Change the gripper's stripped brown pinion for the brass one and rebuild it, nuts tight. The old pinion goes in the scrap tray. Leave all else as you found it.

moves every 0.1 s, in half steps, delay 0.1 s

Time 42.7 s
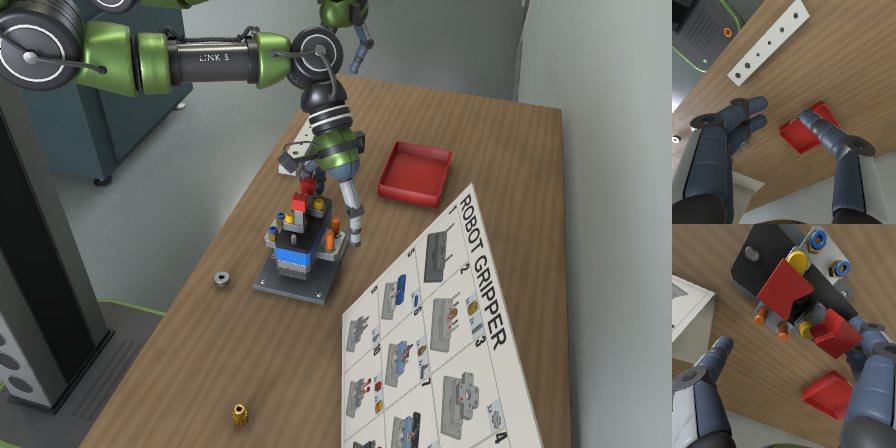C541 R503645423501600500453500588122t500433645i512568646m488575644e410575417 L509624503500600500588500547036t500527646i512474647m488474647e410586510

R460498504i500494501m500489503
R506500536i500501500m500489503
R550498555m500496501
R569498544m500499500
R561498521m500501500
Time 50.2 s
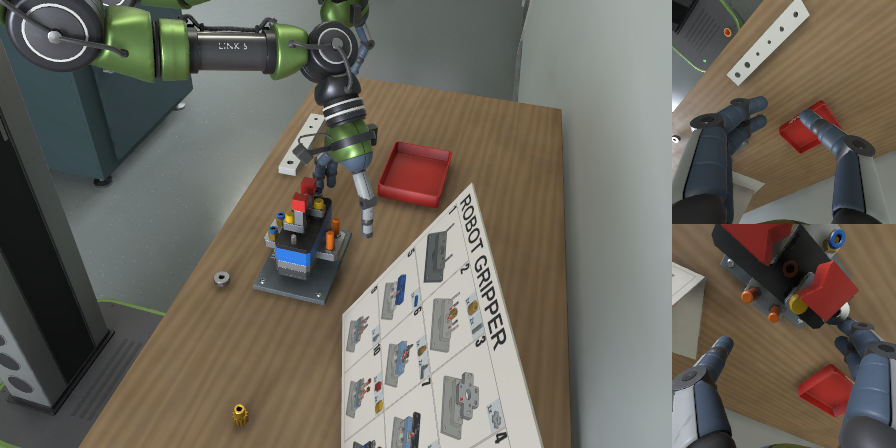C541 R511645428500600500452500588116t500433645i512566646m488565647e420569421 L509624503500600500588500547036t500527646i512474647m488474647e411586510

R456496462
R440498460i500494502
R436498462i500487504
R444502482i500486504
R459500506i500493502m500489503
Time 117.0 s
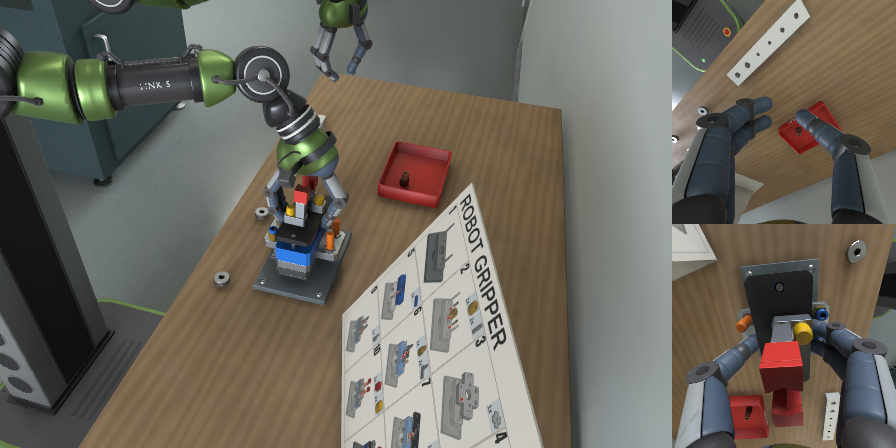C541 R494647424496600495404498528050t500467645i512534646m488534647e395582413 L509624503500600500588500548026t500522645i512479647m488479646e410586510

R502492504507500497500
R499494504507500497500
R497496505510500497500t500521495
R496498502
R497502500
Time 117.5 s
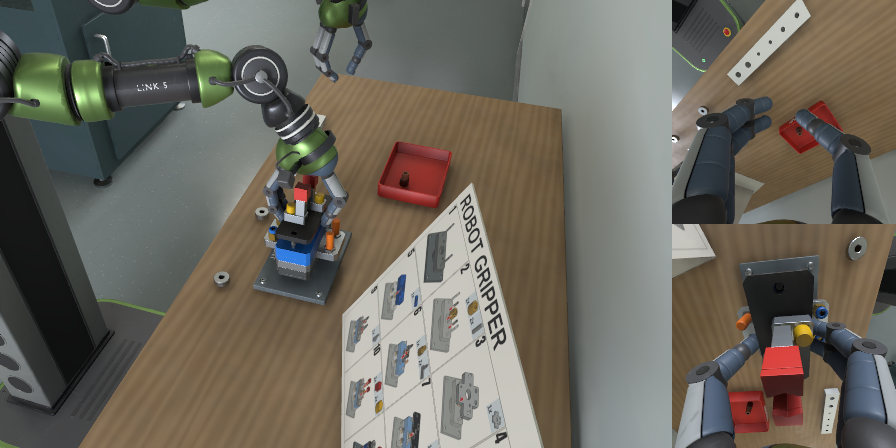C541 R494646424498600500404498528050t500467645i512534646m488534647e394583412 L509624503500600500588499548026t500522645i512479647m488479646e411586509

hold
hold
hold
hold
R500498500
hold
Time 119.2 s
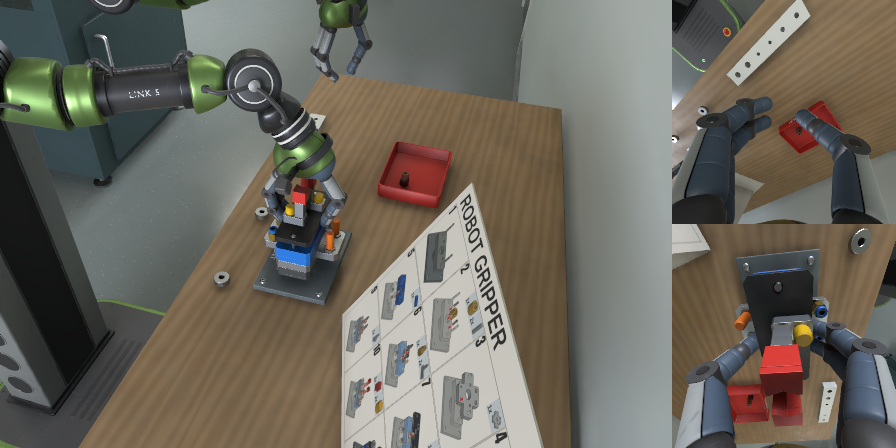C541 R494646424499600505404498528050t500467645i512534646m488534647e392583411 L509624503500600500588500548026t500522645i512479647m488479646e411586509

R502498497492500501500
R501502498
R499502502
R499502502
hold
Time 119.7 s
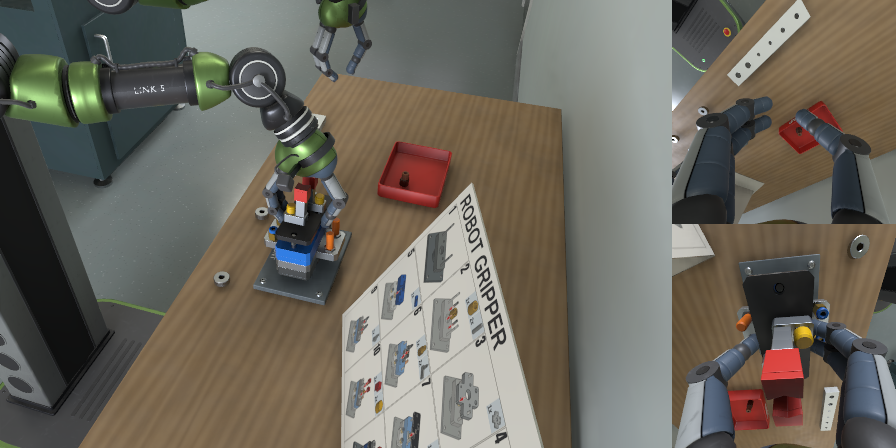C541 R494647424498600500404498528050t500467645i512534646m488534647e394583412 L509624503500600500588499548026t500522645i512479647m488479646e410586510

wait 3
R497500500
hold
hold
R499498502503500500500
R500496500507500500500
R500494500508500499500
R499494502508500499500
R499494502510500497500
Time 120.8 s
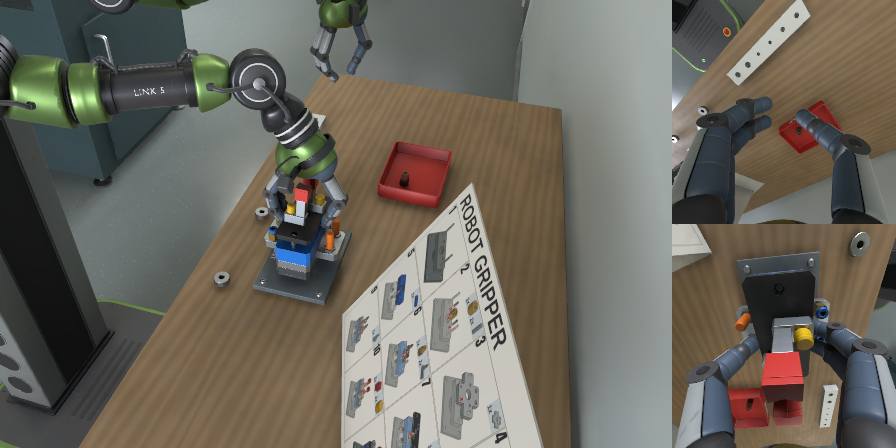C541 R494647424498600504404497528050t500467645i512534646m488534647e393583411 L509624503500600500588499548026t500522645i512479647m488479646e411586509

R499494502510500497500
R499494502508500496500
R499496502507500497500
R500498500
R500500500504500498500
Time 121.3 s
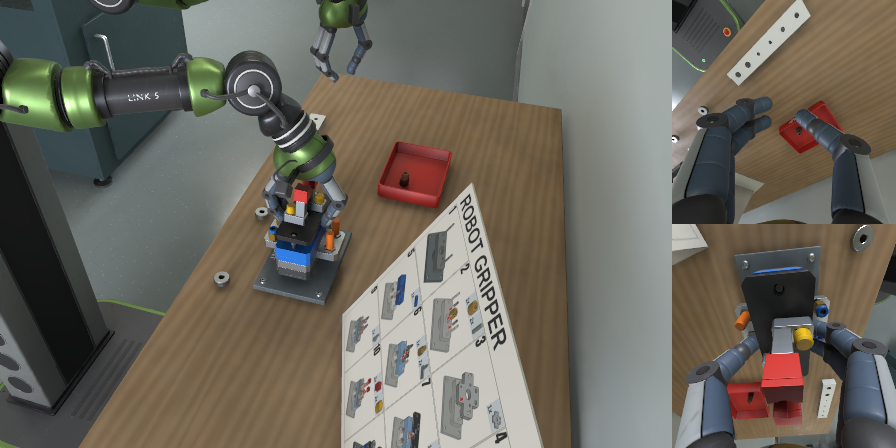C541 R494646424500600509404497528050t500467645i512534646m488534647e392583410 L509624503500600500588499548026t500522645i512479647m488479646e410586509

R500500500
R498500499
R498498499500500500500
hold
hold
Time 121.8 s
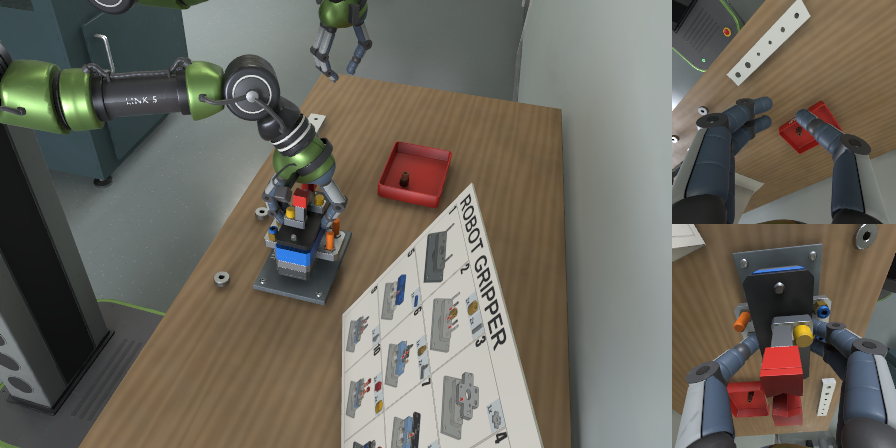C541 R494647424501599510404498528050t500467646i512534646m488534647e392584410 L509624503500600500588500548026t500522645i512479647m488479646e410586510

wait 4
R498496499497500500500
R498496496494500501500
R496498495
R496502495
R497502498
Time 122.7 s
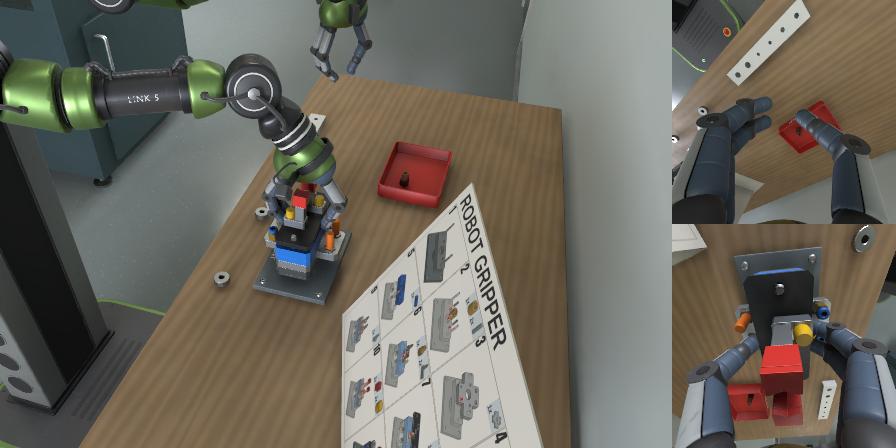C541 R494647423500600508404498528050t500467646i512534646m488534647e392583410 L509624503500600500588500548026t500522645i512479647m488479646e410586510

R499502502
R499500504
R499500504
hold
R499500502
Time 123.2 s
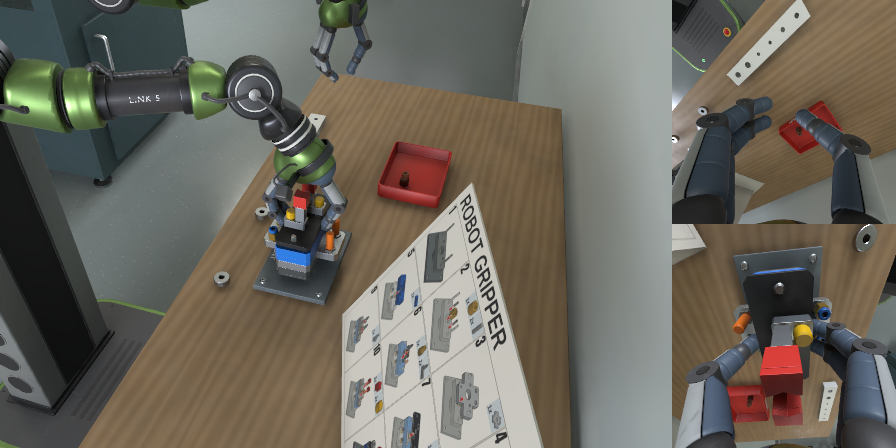C541 R494648424500600508404498528050t500467646i512534646m488534647e392583410 L509624503500600500588499548026t500522645i512479647m488479646e411586509

R498500499
R497502498
hold
hold
hold
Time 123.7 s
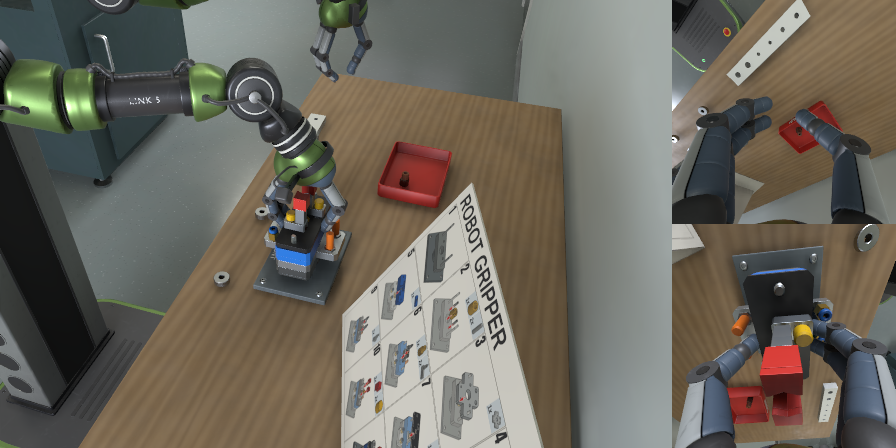C541 R494649424500600508404498528050t500467645i512534646m488534647e392583410 L509624503500600500588500548026t500522645i512479647m488479646e410586510

Ri500483496m500483496
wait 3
R497500498t500511498i500491498m500491498
Rt500501500i500499500m500499500
Rt500498500i500501500m500501500
R498494499t500497500i500502500m500503500
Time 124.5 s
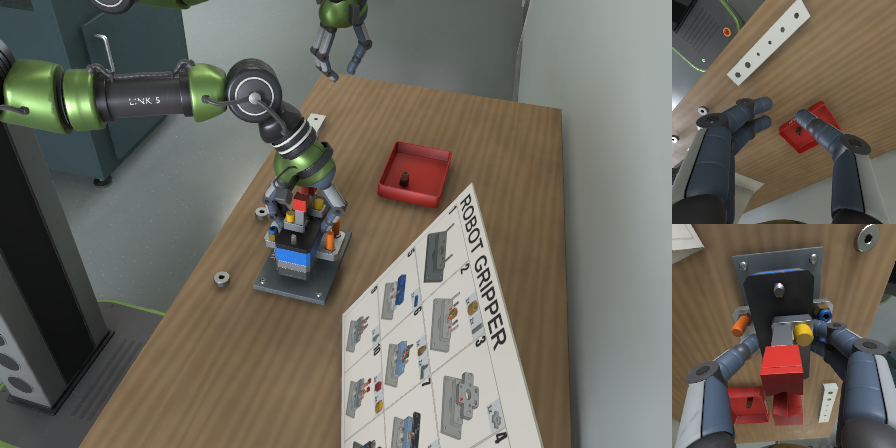C541 R494649423500600508404498528052t500466646i512535646m488535647e392583410 L509624503500600500588500548026t500522645i512479647m488479646e410586510

R497476500t500497500i500504500m500504500
R499452502496500499500t500492500i500508500m500508500
R496424502493500500500t500492500i500508500m500506500
R494402505490500500500t500496500i500502500m500502500
R485398518490504500500
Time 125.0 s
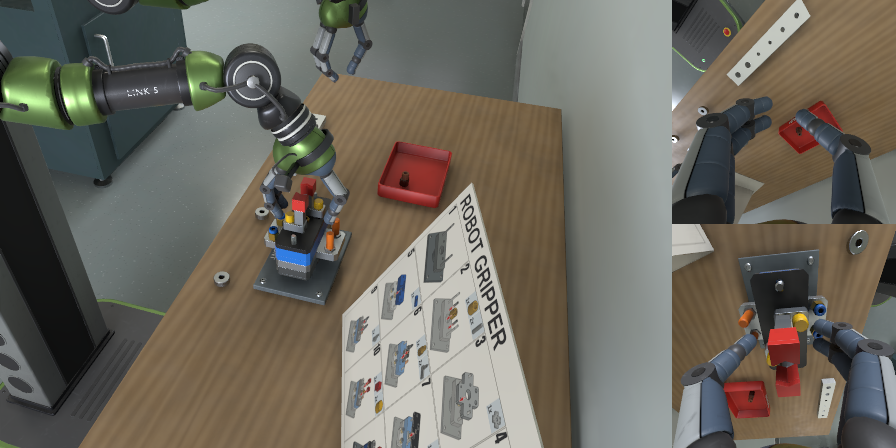C541 R494640423500600505404499528068t500457646i512543647m488542647e392583411 L509624503500600500588500548026t500522645i512479647m488479646e411586509

R473410535492510501500t500504500i500496500m500496500
R455444561494520501500t500505500i500495500m500495500
R438476581499526502500t500509500i500491500m500491500
R429498594500530500500t500504500i500497500m500497500
R429512594500532500500t500512498i500490499m500491499
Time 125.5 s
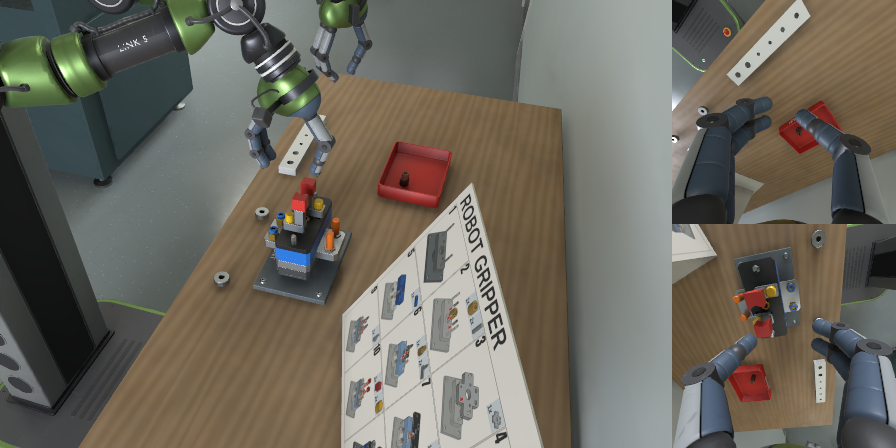C541 R486626435500600501408500540055t500464646i512536647m488536647e388584414 L509624503500600500588500548026t500522645i512479647m488479646e411586509

R437540583500528500500t500505500i500495500m500495500
R448570566502522501500t500505500i500495500m500495500
R467598540502514501500t500500501i500499500m500499500
R486612517t500511497i500492498m500491498
R493612503t500501500i500497500m500497500
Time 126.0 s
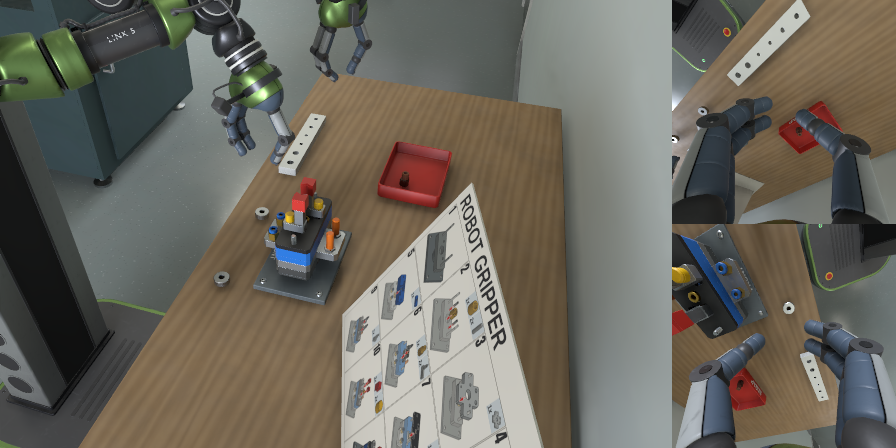C541 R475639451500600500417500556043t500470646i512530646m488530647e385585417 L509624503500600500588500548026t500522645i512479647m488479646e411586509

R497600498500500500500t500508498i500495499m500494499
R497574498t500496501i500501501m500502501
R497552500t500497501
R496528502
R494514501
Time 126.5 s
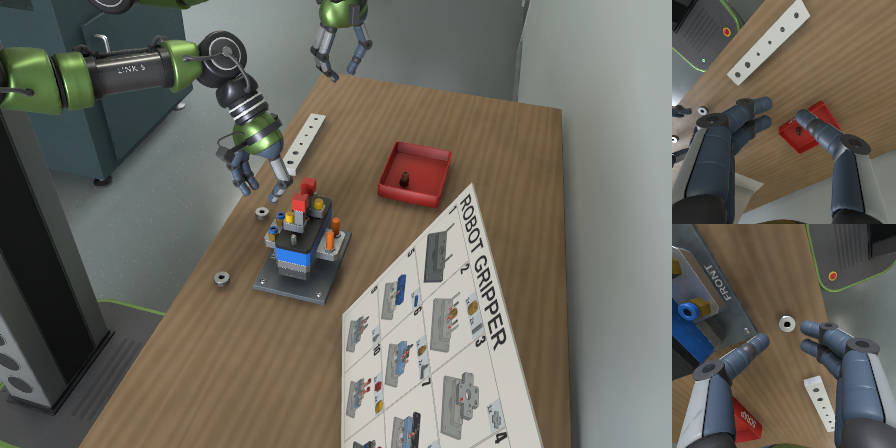C541 R474658451500600500417500556037t500473645i512527646m488527647e387584418 L509624503500600500588499548026t500522645i512479647m488479646e411586509

hold
R497502498
hold
R498500499
hold
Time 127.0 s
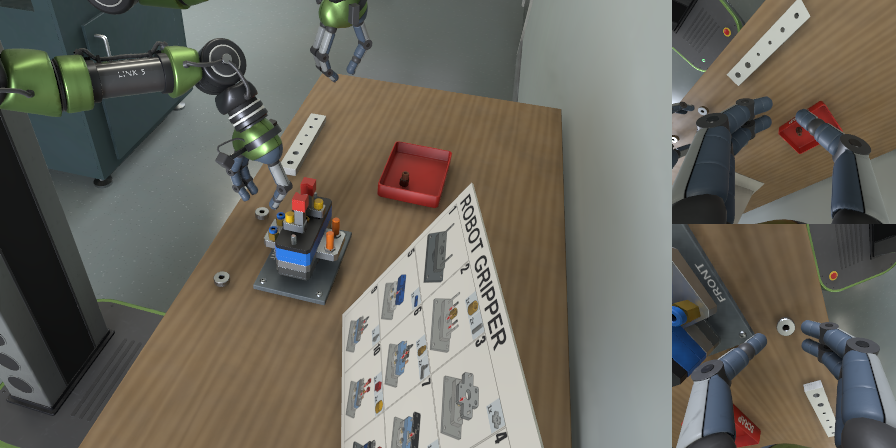C541 R474659451500600500417500556038t500472645i512527646m488527647e387584418 L509624503500600500588500548026t500522645i512479647m488479646e411586509

hold
R497500500502506501500
R498504499502514501500
R498508499502522504500
R498510499502526504500
R498512499502526504500
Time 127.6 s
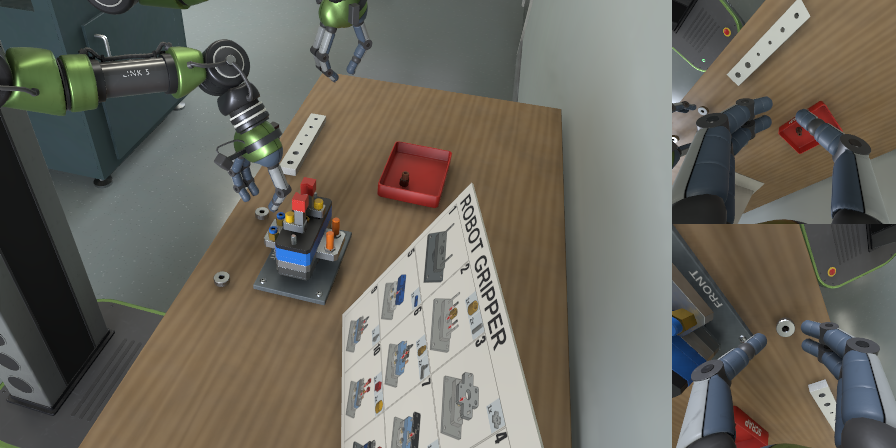C541 R474661451498600502424498565038t500472645i512527646m488527647e389583419 L509624503500600500588499548026t500522645i512479647m488479646e411586509

R498516499503522502500
R497522498
R498526499502506501500
R498526499
R498522499
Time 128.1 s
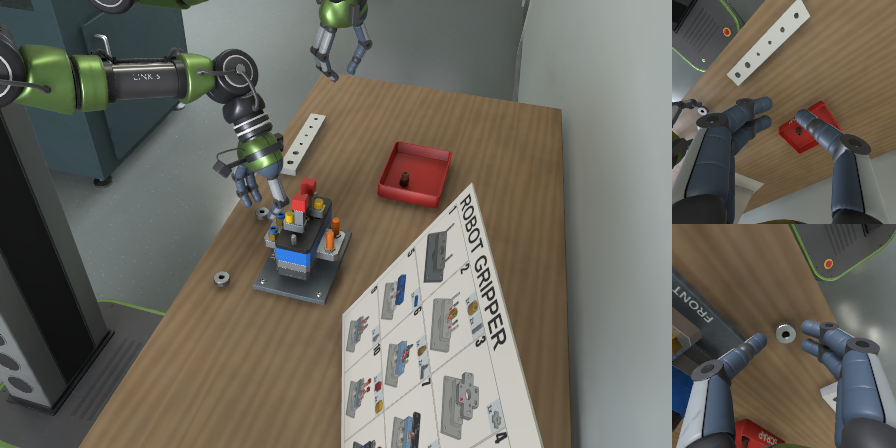C541 R474665451497600503431496572038t500472645i512527646m488527647e392582421 L509624503500600500588500548026t500522645i512479647m488479646e411586509

R497516498
R498508499
hold
R497500500
hold
Rt500505500i500496500m500495500
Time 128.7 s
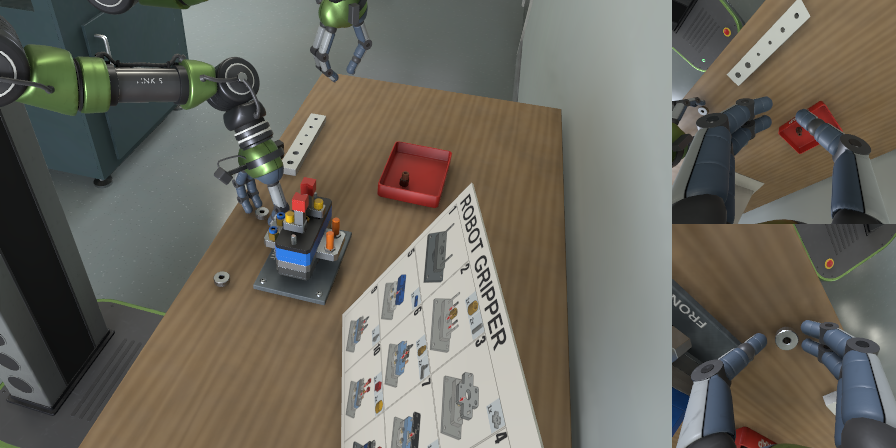C541 R474668451497600503431496572038t500472645i512527646m488527647e393582422 L509624503500600500588500548026t500522645i512479647m488479646e411586509

Rt500505500
Ri500496500m500495500
Rt500505500i500496500m500495500
Rt500505500i500496500m500495500
Rt500505500i500496500m500495500
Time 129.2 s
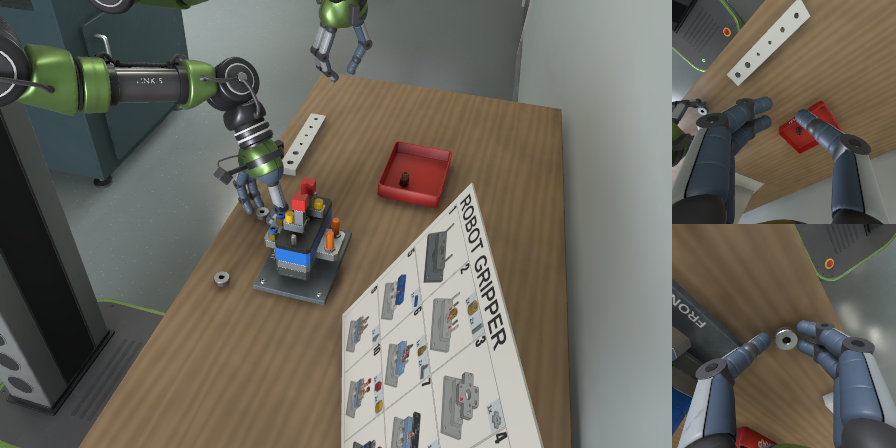C541 R474668451497600503431496572025t500478645i512521646m488520647e393582421 L509624503500600500588500548026t500522645i512479647m488479646e411586509

Rt500505500i500496500m500495500
Rt500505500i500496500m500495500
Rt500499500i500496500m500499500
Rt500499500i500496501
Rt500503499i500499500m500497499
Rt500507498i500498499m500494498
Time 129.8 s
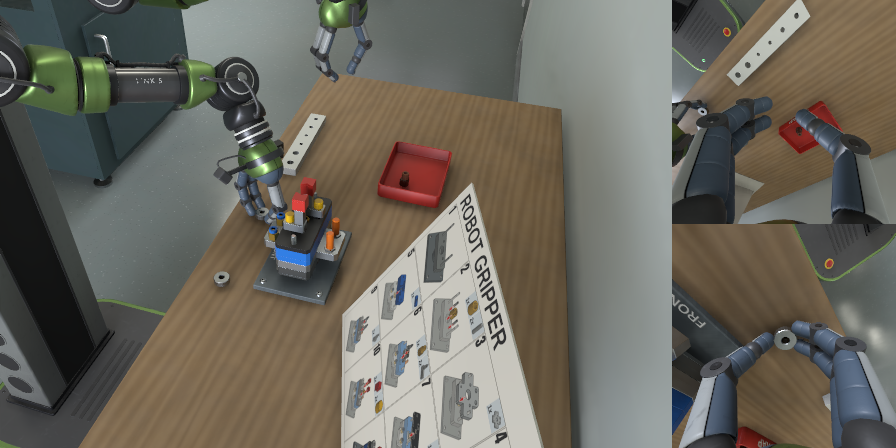C541 R474668451497600503431496572020t500481646i512517647m488518647e393582421 L509624503500600500588500548026t500522645i512479647m488479646e411586509

Rt500510497i500496498m500492498
hold
R498500499
Ri500495498
R498490499m500492497
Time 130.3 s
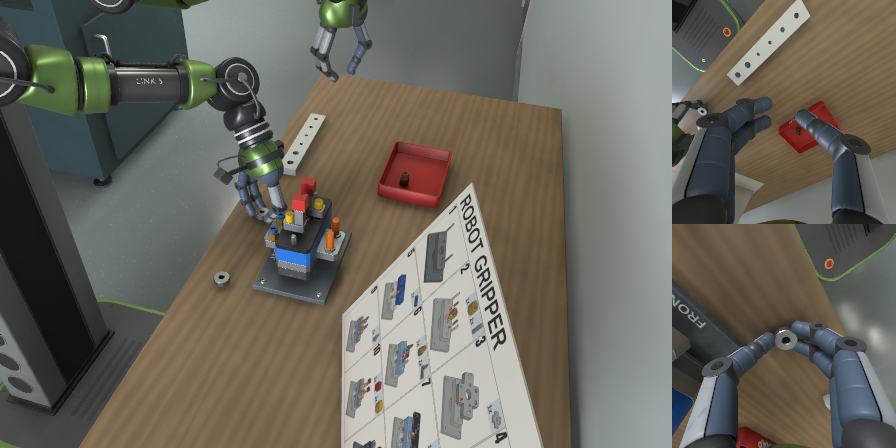C541 R474668451497600503431496572017t500483645i512517647m488517647e393582421 L509624503500600500588500548026t500522645i512479647m488479646e411586509

R497472500
R498448499
R497426498
R498404496i500494498
R500386497
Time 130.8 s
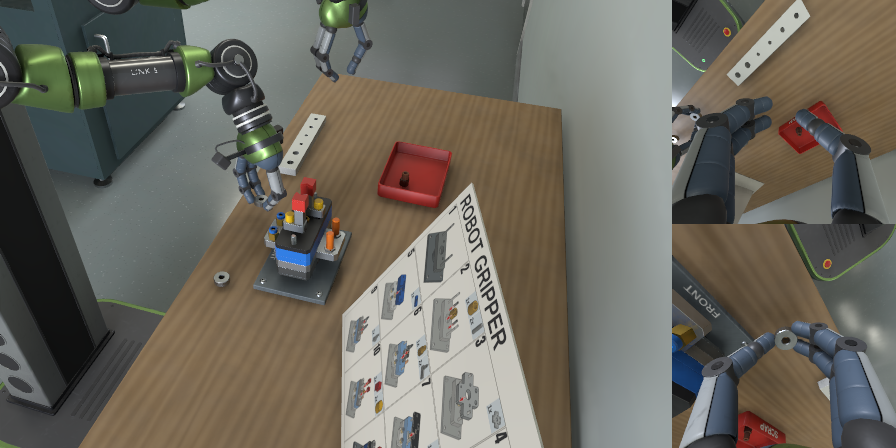C541 R474656451497600504431496572017t500483645i512517646m488517647e389583420 L509624503500600500588500548026t500522645i512479647m488479646e411586509

R515386489500496500500
R542402476499488502500
R570430459499482502500
R592460445500478500500
R596482440500478500500
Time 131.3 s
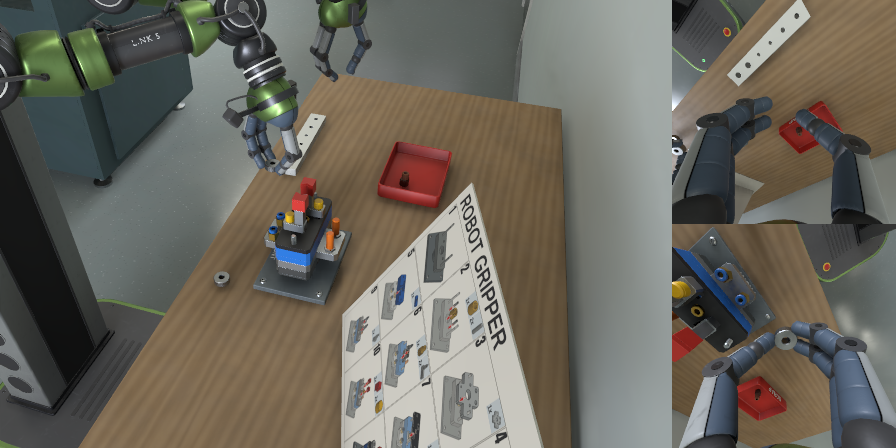C541 R483638446497600503426495567017t500483645i512517646m488517647e392583419 L509624503500600500588500548026t500522645i512479647m488479646e411586509

R584494447500480500500
R561504462498484499500
R533512477500490497500
R512516489
hold
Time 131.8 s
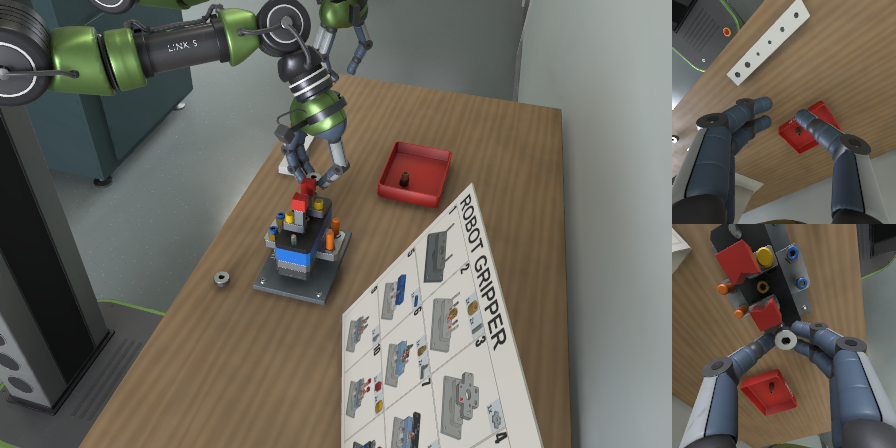C541 R498638437496600503418495557017t500483645i512517646m488517647e403579418 L509624503500600500588500548026t500522645i512479647m488479646e410586510

R498504499
R498502499
hold
hold
hold
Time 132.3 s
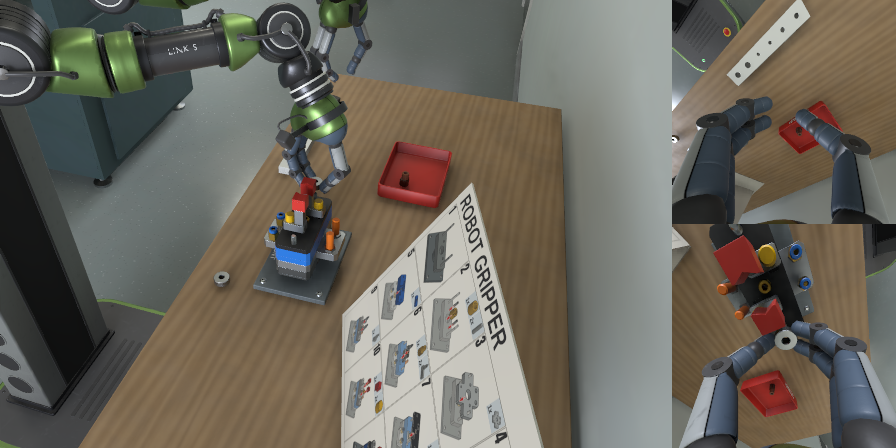C541 R498639437497600503418496557017t500483645i512517646m488517647e403579418 L509624503500600500588500548026t500522645i512479647m488479646e410586510

hold
R497500498
R497506498
R498510496
R498512496
R500512497
R498512499
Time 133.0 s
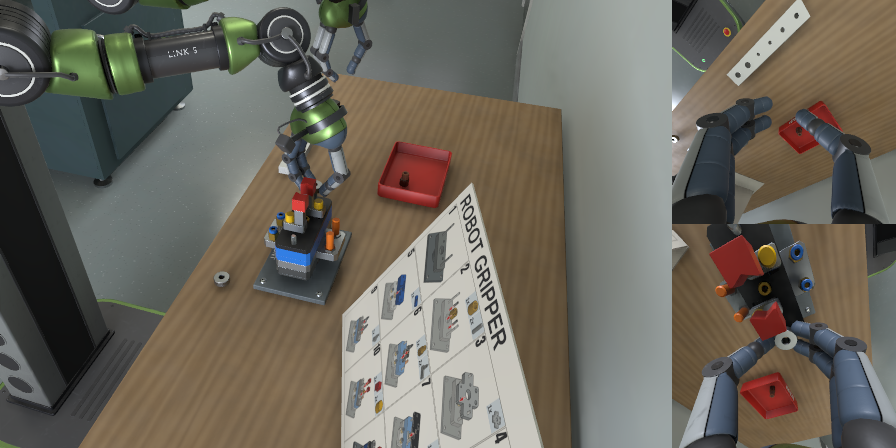C541 R498641436497600503418496557017t500483645i512517646m488517647e403579418 L509624503500600500588500548026t500522645i512479647m488479646e410586510

R498512499
R498512499
R498510499
hold
hold
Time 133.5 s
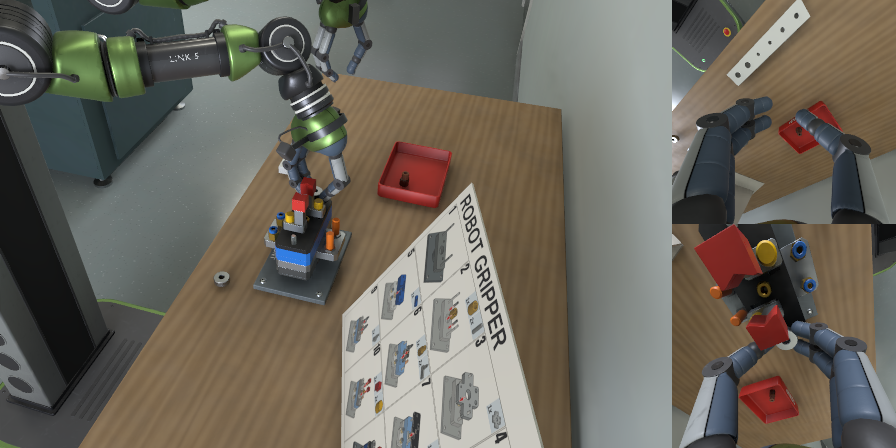C541 R498644436497600503418496557017t500483645i512517646m488517647e404578418 L509624503500600500588500548026t500522645i512479647m488479646e410586510

hold
R500502497t500507498
R498504499t500503499i500497499m500497499
R497502498t500499500i500501500m500501500
R498500496
R503500492500506500500t500498500i500502500m500501500
R506500487500514500500t500499500i500501500
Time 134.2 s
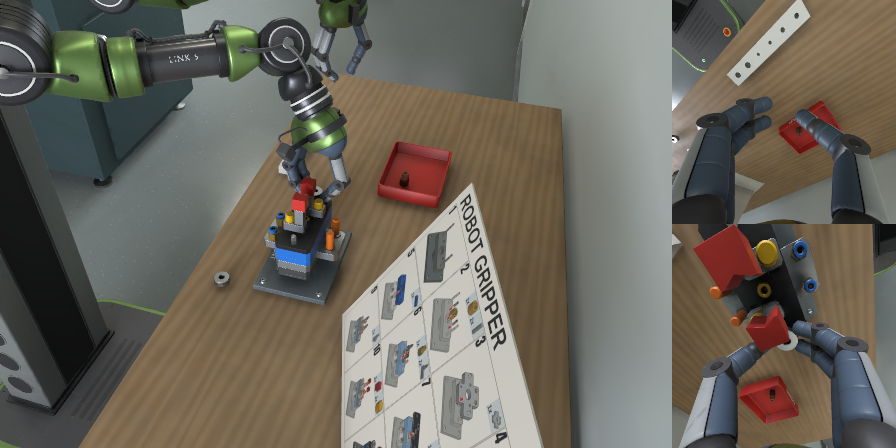C541 R498644436497600503418496557020t500482645i512518646m488519647e404578418 L509624503500600500588500548026t500522645i512479647m488479646e411586509

R508498481498522499500t500497500i500503500m500502500
R507500476498528499500t500495500i500503500m500502499
R505502472497534498500t500487500i500511499m500509498
R501502467497540498500t500495500i500504499m500500498
R497502466497542498500t500488500i500511499m500504498
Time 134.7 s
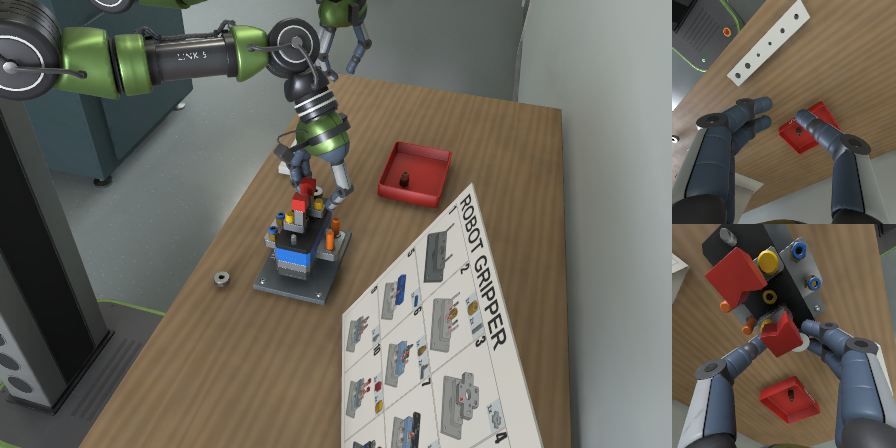C541 R500644433498600503430497572041t500474645i512529647m488535647e407577419 L509624503500600500588500548026t500522645i512479647m488479646e411586510

R493502468497540498500t500493500i500508499m500498498
R494502471495532497500t500486500i500516498m500502498 L497498498
R491502474497524498500t500481500i500518499m500507498
R484500467t500476500i500521500m500513499
R478500458t500474500i500521501m500518500
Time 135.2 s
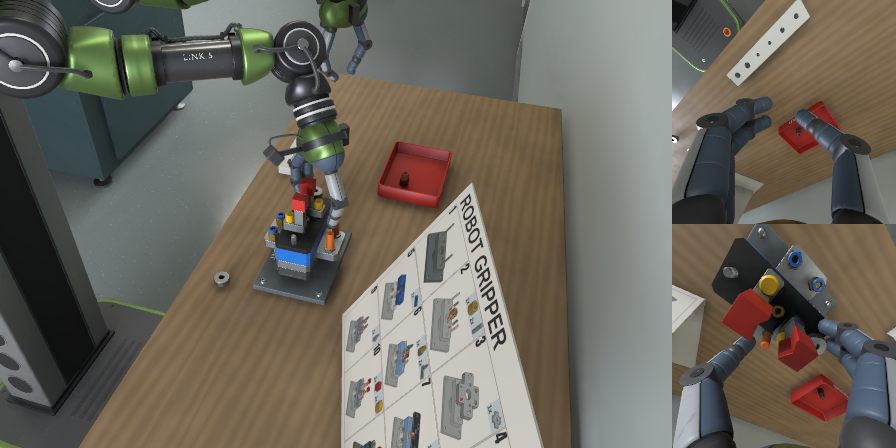C541 R499645427501600501452499587085t500451646i512551646m488556644e408577418 L509624503500600500588500548026t500522645i512479647m488479646e410586509

R492500460m500517500
R513500475m500509501
R534498497m500499501
R547498516m500494502
R556498528m500491502
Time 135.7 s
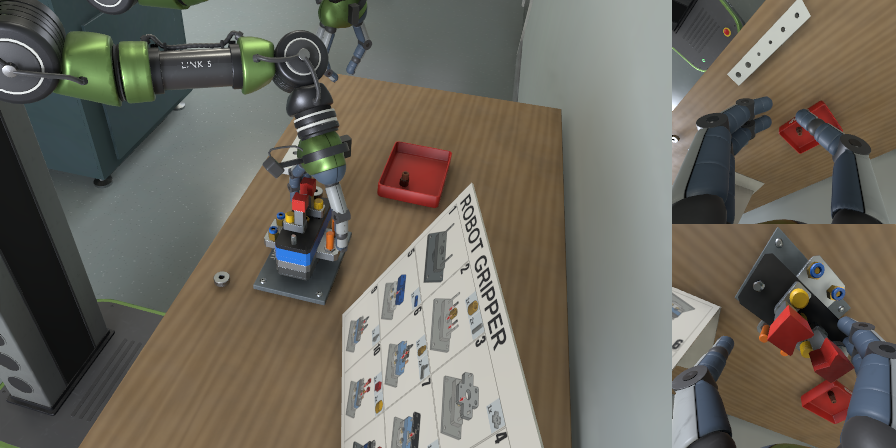C541 R501645422500600501451499587120t500434646i512566646m488575644e409576416 L509624503501600500588499548026t500522645i512479647m488479646e410586509

R559498532m500487504
R540498538i500497501m500487504
R512494535i500489504m500495502
R459498513i500489503m500499500
R423498485i500496501m500502499
